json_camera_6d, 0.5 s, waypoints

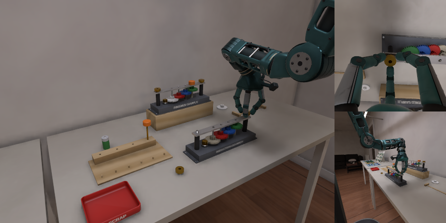R 304 0 842, 4 92 40, -100 6 -4, 28, tips 0 -20 152, 20 11 152, -21 12 152. Base. Camera 1257, -3 -92 -40
{"arm": {"position": [0.304, 0.000, 0.842], "rotation": [0.062, 0.398, -0.915, -0.997, 0.059, -0.043], "gripper": 0.028, "thumb": [0.000, -0.020, 0.152], "index": [0.020, 0.011, 0.152], "middle": [-0.021, 0.012, 0.152]}, "base": [0.000, 0.000, 0.000]}

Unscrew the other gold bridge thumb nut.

{"arm": {"position": [0.303, 0.000, 0.842], "rotation": [0.070, 0.395, -0.916, -0.997, 0.061, -0.050], "gripper": 0.034, "thumb": [0.000, 0.018, 0.124], "index": [-0.025, -0.014, 0.111], "middle": [0.024, -0.014, 0.113]}, "base": [0.000, 0.000, 0.000]}
